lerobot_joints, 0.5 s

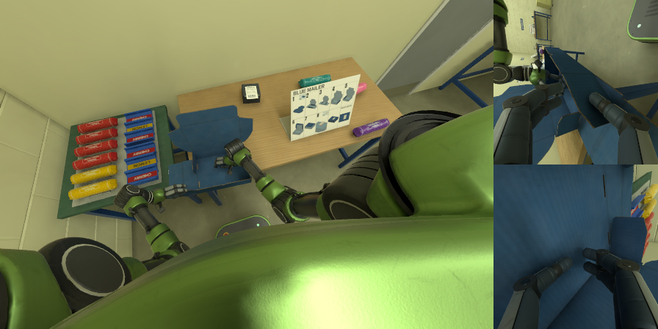R joints -21 4 85 2 -87 -49, 494 17 24, 23 64 -73, 24 69 68, 15, tips 0 -13 143, 12 18 146, -12 18 146. L joints 30 -5 94 23 -100 -114, 390 224 73, 7 -90 -42, -3 42 -91, 40, tips 0 29 145, 12 -28 146, -12 -28 146. Torso joints 710. Base. Camera 86 -17 893, 39 -12 -91, -30 -95 0
{"right_j1.pos": -20.9, "right_j2.pos": 4.1, "right_j3.pos": 84.6, "right_j4.pos": 1.9, "right_j5.pos": -86.6, "right_j6.pos": -49.5, "right_grip.pos": 12, "right_thumb_x.pos": 0.0, "right_thumb_y.pos": -13.4, "right_thumb_z.pos": 143.3, "right_index_x.pos": 11.5, "right_index_y.pos": 18.5, "right_index_z.pos": 146.3, "right_middle_x.pos": -11.5, "right_middle_y.pos": 18.4, "right_middle_z.pos": 146.4, "left_j1.pos": 30.5, "left_j2.pos": -5.4, "left_j3.pos": 94.4, "left_j4.pos": 22.6, "left_j5.pos": -99.6, "left_j6.pos": -114.1, "left_grip.pos": 32, "left_thumb_x.pos": 0.0, "left_thumb_y.pos": 29.1, "left_thumb_z.pos": 145.3, "left_index_x.pos": 11.5, "left_index_y.pos": -27.9, "left_index_z.pos": 146.3, "left_middle_x.pos": -11.5, "left_middle_y.pos": -28.0, "left_middle_z.pos": 146.3, "t1.pos": 710.2, "forward.pos": 0.0, "left.pos": 0.0, "turn_left.pos": 0.0}

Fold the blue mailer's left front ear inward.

{"right_j1.pos": -20.9, "right_j2.pos": 4.3, "right_j3.pos": 83.5, "right_j4.pos": 2.0, "right_j5.pos": -85.8, "right_j6.pos": -49.5, "right_grip.pos": 29, "right_thumb_x.pos": 0.0, "right_thumb_y.pos": -36.2, "right_thumb_z.pos": 148.6, "right_index_x.pos": 11.5, "right_index_y.pos": 18.6, "right_index_z.pos": 146.1, "right_middle_x.pos": -11.5, "right_middle_y.pos": 18.0, "right_middle_z.pos": 146.3, "left_j1.pos": 14.0, "left_j2.pos": -2.8, "left_j3.pos": 92.4, "left_j4.pos": 24.4, "left_j5.pos": -94.0, "left_j6.pos": -99.4, "left_grip.pos": 32, "left_thumb_x.pos": 0.0, "left_thumb_y.pos": 29.2, "left_thumb_z.pos": 145.4, "left_index_x.pos": 11.5, "left_index_y.pos": -28.1, "left_index_z.pos": 146.3, "left_middle_x.pos": -11.5, "left_middle_y.pos": -28.3, "left_middle_z.pos": 146.4, "t1.pos": 709.5, "forward.pos": 0.0, "left.pos": 0.1, "turn_left.pos": 0.0}
